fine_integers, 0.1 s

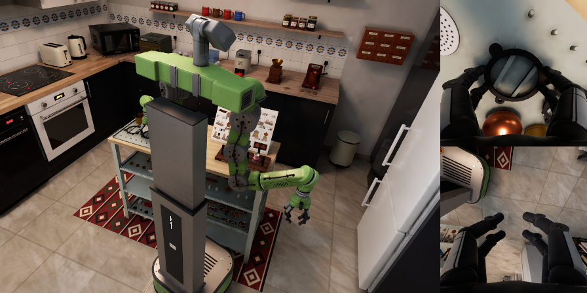R 151 -498 92, -9 -4 -100, 43 -90 0, 31, tips 18 -24 147, 18 23 146, -18 24 147, -18 -24 146. L 279 650 24, 0 0 -100, -70 71 0, 94, tips 19 56 148, 18 -54 147, -18 -54 147, -18 56 147. Base. Camera -802 -678 1109, 68 46 -58, 59 -81 6
15073,-49846,9227,30399,6889,-1493,3099,1828,-2364,14651,1842,2335,14631,-1842,2393,14681,-1843,-2361,14639,27936,64974,2413,11914,-29046,-66,9407,1883,5638,14750,1842,-5369,14710,-1842,-5351,14706,-1842,5600,14665,0,0,0

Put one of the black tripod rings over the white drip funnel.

15063,-49837,9225,30405,6891,-1500,3084,1829,-2322,14650,1842,2271,14616,-1842,2384,14686,-1842,-2392,14647,27968,64920,3285,11917,-29052,-60,7914,1853,4605,14813,1842,-3357,14722,-1842,-3429,14738,-1842,3221,14653,-9,12,-1
